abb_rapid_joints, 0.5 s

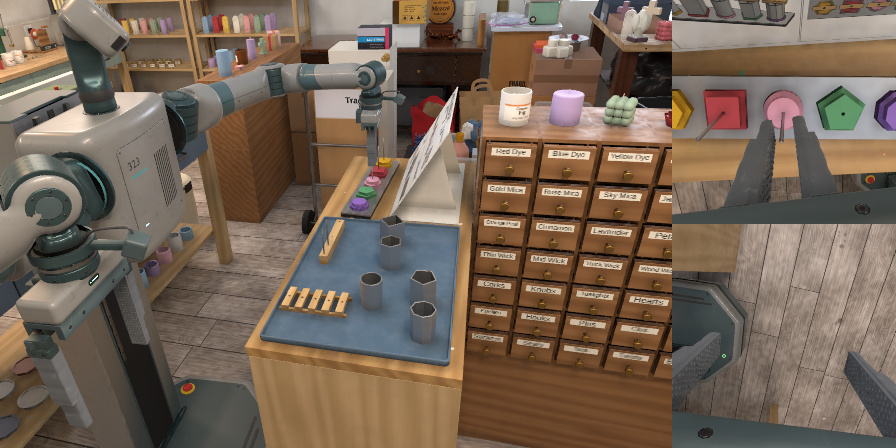R joints 101 94 -68 135 -66 113 -134, 306 -471 238, 0 0 -100, 0 -100 0, 128. L joints 77 77 -71 100 88 -97 22, 517 558 101, 0 0 -100, 1 -100 0, 20. Torso joints 686. Camera 703 -872 715, -18 85 -50, 98 18 -6
T_ROB_R: MoveAbsJ [101.1,93.7,-68.3,134.9,-66.1,113.1,-134.0], vmax, fine, tool0;
T_ROB_R: g_MoveTo 128.0;
T_ROB_L: MoveAbsJ [77.1,77.4,-71.3,99.6,88.1,-96.6,22.5], vmax, fine, tool0;
T_ROB_L: g_MoveTo 19.6;
Set_torso [686.1];

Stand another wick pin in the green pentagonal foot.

T_ROB_L: MoveAbsJ [80.0,76.9,-69.4,99.3,89.4,-101.3,22.7], vmax, fine, tool0;
